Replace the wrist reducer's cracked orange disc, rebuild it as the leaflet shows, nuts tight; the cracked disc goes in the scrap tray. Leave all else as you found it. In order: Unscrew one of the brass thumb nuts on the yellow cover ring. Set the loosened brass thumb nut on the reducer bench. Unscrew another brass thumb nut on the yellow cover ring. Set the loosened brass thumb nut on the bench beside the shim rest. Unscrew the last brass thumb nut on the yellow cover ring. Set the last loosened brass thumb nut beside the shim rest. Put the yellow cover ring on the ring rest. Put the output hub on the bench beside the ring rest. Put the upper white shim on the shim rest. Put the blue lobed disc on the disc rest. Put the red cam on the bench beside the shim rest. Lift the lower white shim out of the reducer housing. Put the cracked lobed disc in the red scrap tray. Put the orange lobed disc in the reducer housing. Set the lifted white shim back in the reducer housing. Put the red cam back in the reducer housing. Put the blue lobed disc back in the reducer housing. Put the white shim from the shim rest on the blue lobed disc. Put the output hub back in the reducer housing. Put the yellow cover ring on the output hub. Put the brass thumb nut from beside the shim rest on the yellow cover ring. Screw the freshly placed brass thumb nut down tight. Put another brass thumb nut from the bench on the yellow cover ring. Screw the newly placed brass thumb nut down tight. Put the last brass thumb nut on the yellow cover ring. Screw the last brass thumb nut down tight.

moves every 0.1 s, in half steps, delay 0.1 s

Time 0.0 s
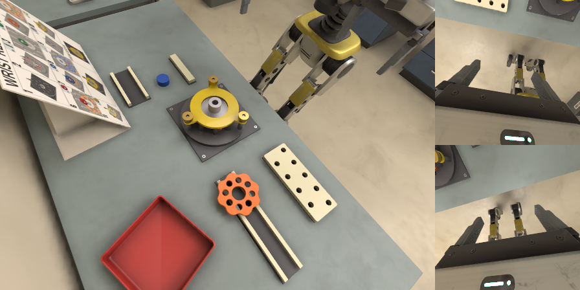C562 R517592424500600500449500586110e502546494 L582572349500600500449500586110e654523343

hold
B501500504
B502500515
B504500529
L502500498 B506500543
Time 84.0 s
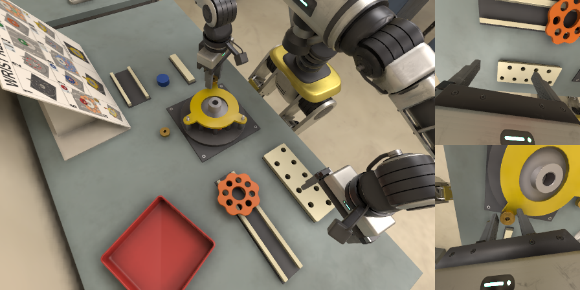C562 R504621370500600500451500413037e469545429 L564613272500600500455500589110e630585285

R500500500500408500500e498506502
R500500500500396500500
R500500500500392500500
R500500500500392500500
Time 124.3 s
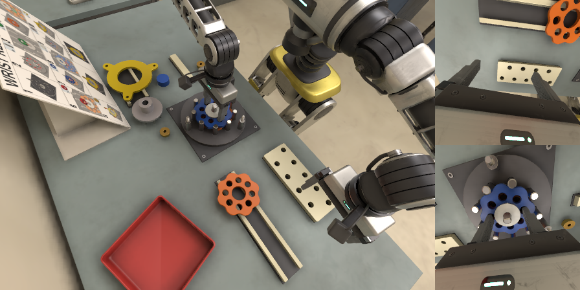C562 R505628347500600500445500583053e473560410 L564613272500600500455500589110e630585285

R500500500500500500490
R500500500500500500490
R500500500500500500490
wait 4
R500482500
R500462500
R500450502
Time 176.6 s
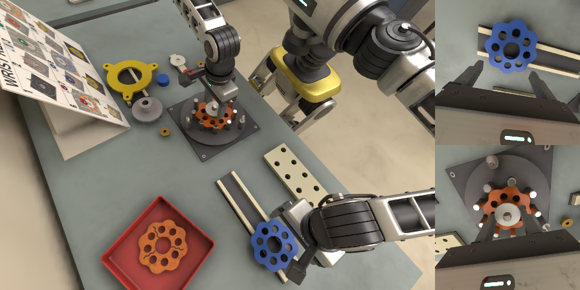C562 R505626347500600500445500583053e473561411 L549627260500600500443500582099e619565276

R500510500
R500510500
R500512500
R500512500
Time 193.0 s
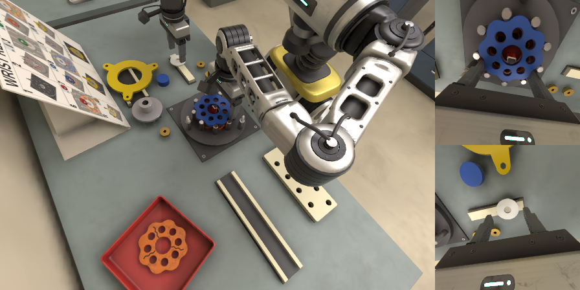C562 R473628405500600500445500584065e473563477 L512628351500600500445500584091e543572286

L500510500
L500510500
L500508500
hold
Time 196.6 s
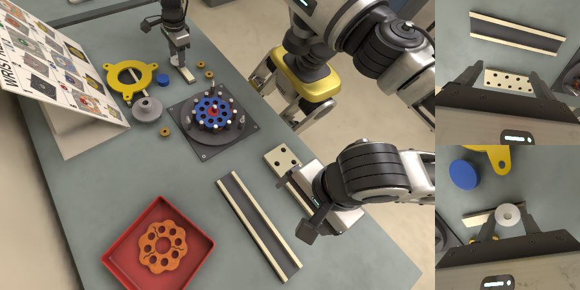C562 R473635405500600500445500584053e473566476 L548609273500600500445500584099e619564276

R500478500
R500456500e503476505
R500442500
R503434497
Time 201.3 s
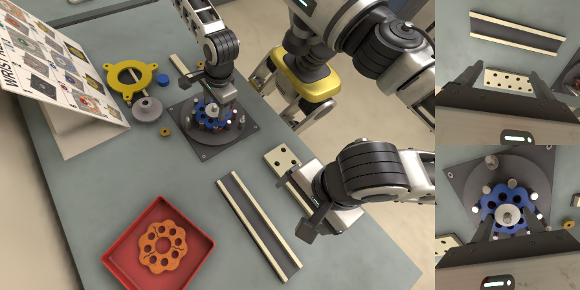C562 R505627347500600500444500583065e473561411 L548609273500600500445500584099e619564276

R490446500
R473434502
R446446502500500500490e492470527
R418472502e489484530
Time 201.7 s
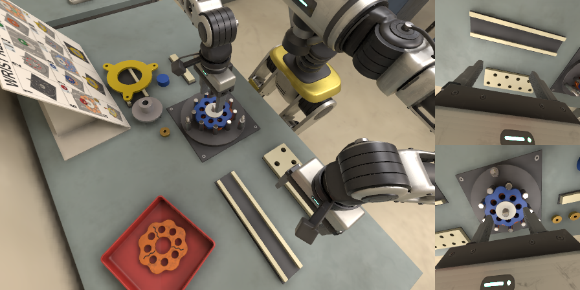C562 R499614347500600500444500583054e472554414 L548609273500600500445500584099e619564276

R399490504
R394498505
R394500505
R395502503
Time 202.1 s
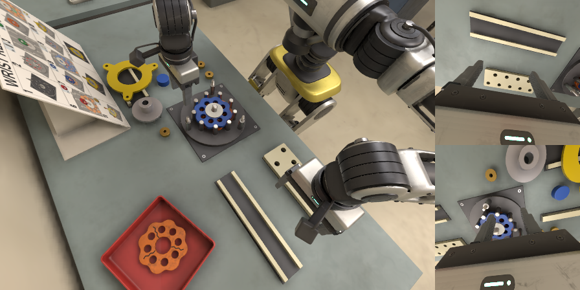C562 R476613348501600500444500583055e469555420 L548609273500600500445500584099e619564276

R401504502
R415508503
R438516502
R463524500
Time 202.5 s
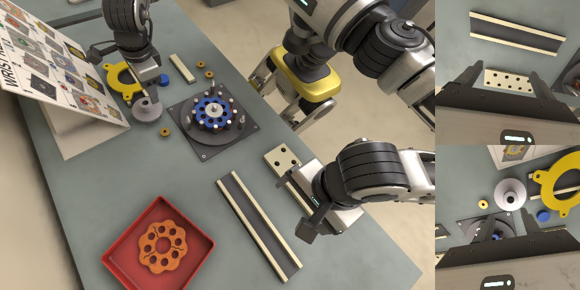C562 R457615349501600500444500583055e469558420 L548609273500600500445500584099e619564276

R484520500
R494510501
hold
hold
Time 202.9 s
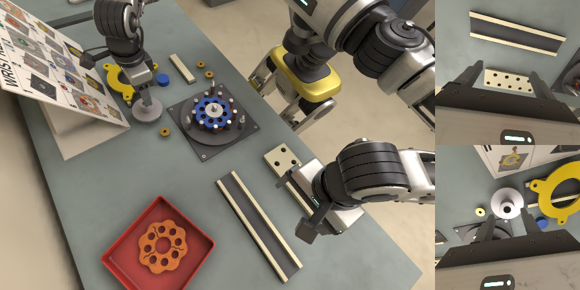C562 R455618349500600500444500583055e469559419 L548609273500600500445500584099e619564276

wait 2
R500520498
R498540498500502500500
R498546500
R500538500
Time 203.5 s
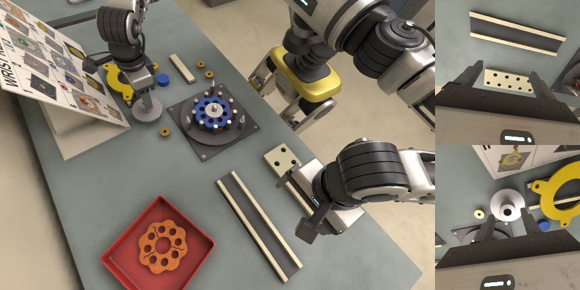C562 R455623349500600500445500584055e469563419 L548609273500600500445500584099e619564276

R502532500
R500524500
R500512500
hold
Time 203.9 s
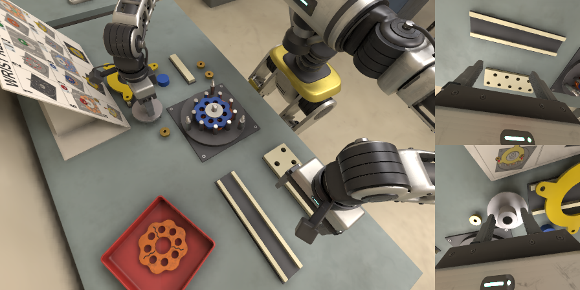C562 R455630349500600500445500584055e469565419 L548609273500600500445500584099e619564276

hold
R500500500500500500460
R500500500500500500460
R500500500500500500463
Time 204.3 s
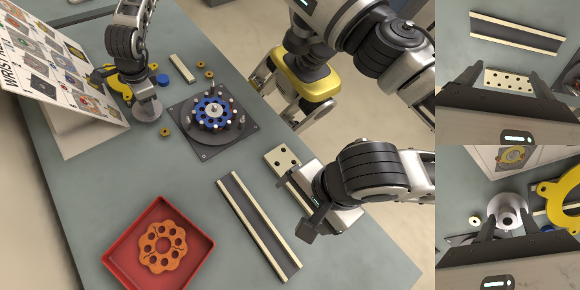C562 R455630349500600500445500584037e469565419 L548609273500600500445500584099e619564276

hold
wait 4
R500480500
R500456500
R500438500
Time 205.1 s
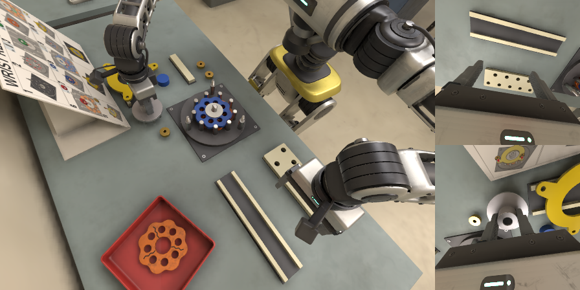C562 R455627349500600500445500584038e469563419 L548609273500600500445500584099e619564276

R502428500
R515420499
R533420497
R562444498
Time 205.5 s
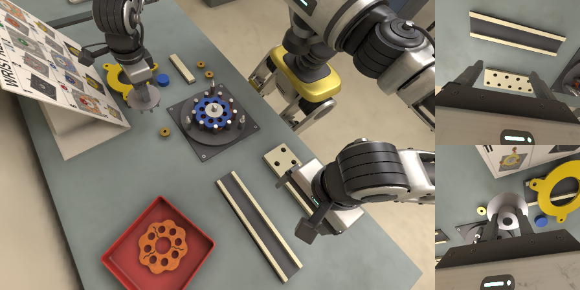C562 R457611349500600500445500584038e469555420 L548609273500600500445500584099e619564276

R587472497e503474503
R597490498e504480499
R599496496
R599498496
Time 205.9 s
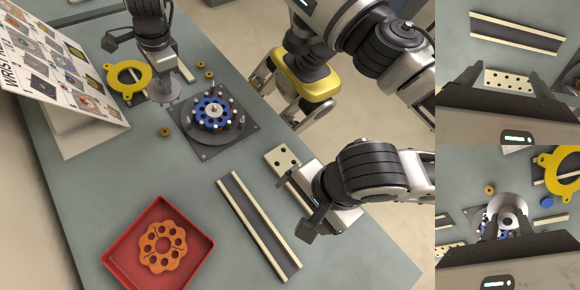C562 R476605348500600500445500584038e470551419 L548609273500600500445500584099e619564276

R599500496
R599504496
R591510496
R566528499
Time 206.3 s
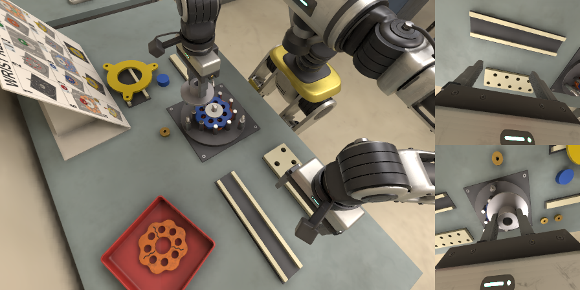C562 R498606347500600500445500584038e473550414 L548609273500600500445500584099e619564276

R537544500
R515542499
R504528499
R502512500
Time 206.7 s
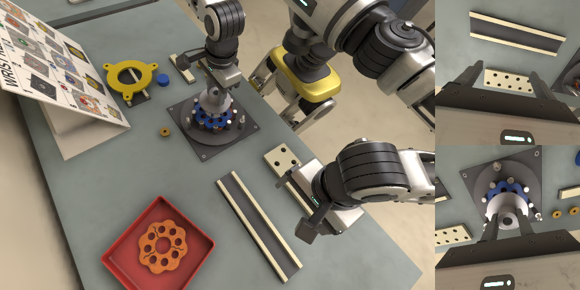C562 R505615347500600500445500584038e473554411 L548609273500600500445500584099e619564276

hold
hold
R498498500
hold
hold
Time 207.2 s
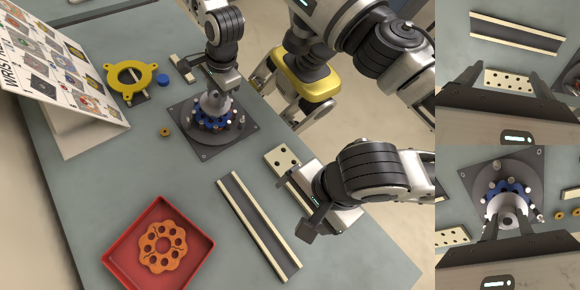C562 R505616347500600500445500584038e473554411 L548609273500600500445500584099e619564276

hold
R500502500
R500506502500498500500
R500508502
R500508500
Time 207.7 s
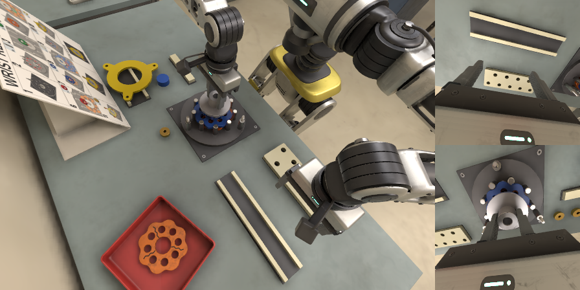C562 R505617347500600500444500583038e473555411 L548609273500600500445500584099e619564276

R500508500
R500508500
R500508500
R500508500
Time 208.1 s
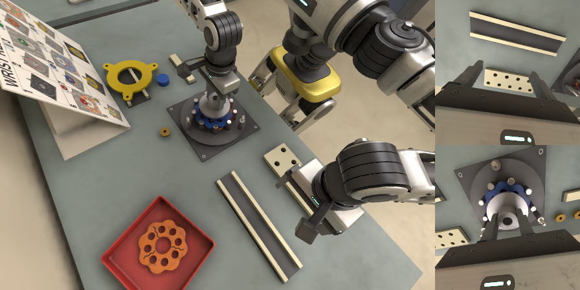C562 R505619347500600500444500583038e473556411 L548609273500600500445500584099e619564276

R500508500
R500508500
R500508500
R500508500
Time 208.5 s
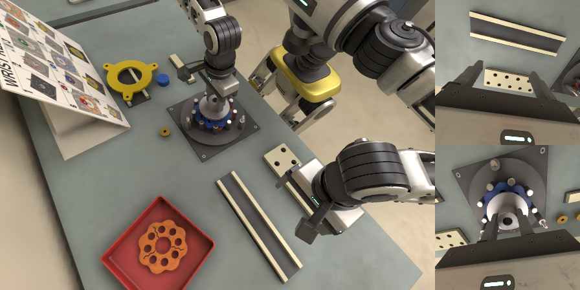C562 R505621347500600500444500583038e473557411 L548609273500600500445500584099e619564276

R500508500
R500508500
R500506500
hold
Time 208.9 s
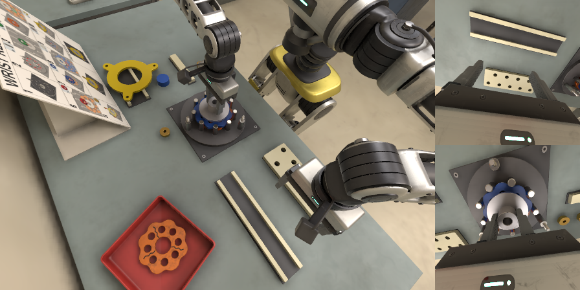C562 R505623347500600500444500583038e473558411 L548609273500600500445500584099e619564276

hold
R500502500500500500518
hold
hold
